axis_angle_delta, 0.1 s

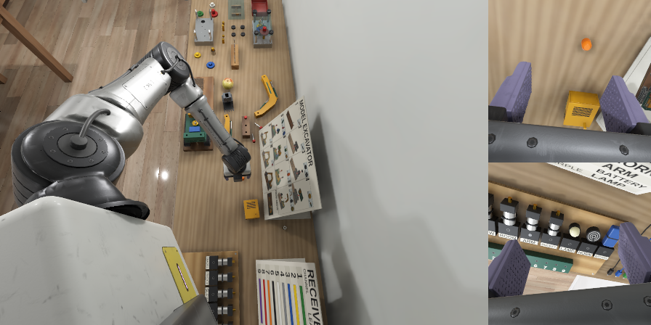R 60 -240 211, -2 -1 -100, 2 -100 1, 94. L 298 299 100, 0 1 -100, 91 -41 -1, 74. Base. Head 61 69. Camera 187 49 938, 18 31 -93, 87 -49 0

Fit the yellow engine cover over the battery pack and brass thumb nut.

right position: 0.0 0.0 0.0; rotation: 0.83 -0.53 0.16 0.2
left position: 0.0 -5.6 -1.4; rotation: -0.99 -0.09 -0.05 0.1
base: 0.0 0.0 0.0
head: -0.1 0.0
